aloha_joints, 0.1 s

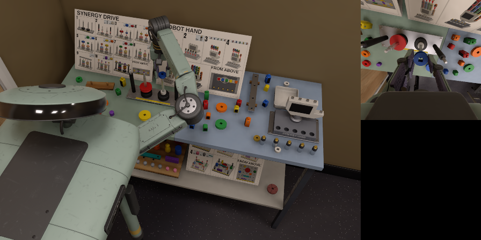R joints 58 107 -72 92 -72 106 -151, 724 -81 173, 0 0 -100, 17 -99 0, 32. Torso joints 576. Base. Camera -271 -419 1175, 60 15 -79, 25 -97 0
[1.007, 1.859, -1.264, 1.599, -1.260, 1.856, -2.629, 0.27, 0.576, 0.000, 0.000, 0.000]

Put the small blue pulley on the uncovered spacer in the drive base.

[1.023, 1.871, -1.308, 1.622, -1.246, 1.805, -2.630, 0.00, 0.575, 0.000, 0.000, 0.000]
